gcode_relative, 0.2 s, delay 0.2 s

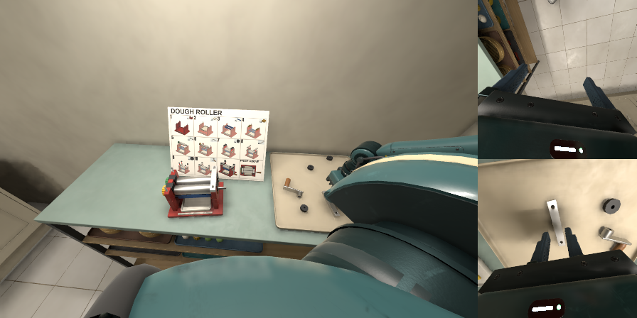R 202 -521 58, 1 0 -100, 47 88 0, 30. L 275 419 253, 0 0 -100, -50 87 0, 110. Base. Head -31 43. Camera 100 -43 561, 62 -38 -69, -52 -86 0

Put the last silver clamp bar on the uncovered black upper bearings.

T1 G91 G1 X0.2 Y-0.1 Z-15.5
